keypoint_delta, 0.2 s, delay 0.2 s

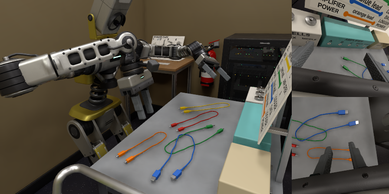R -8 264 548, 25 96 -15, -51 0 -86, 36. L 324 249 859, 42 49 -76, -74 -29 -60, 110. Base. Camera 1292, -1 37 93, 100 3 0

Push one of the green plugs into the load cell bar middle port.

R501500499499499500499500500 L489522411488534513412588549 B500500500
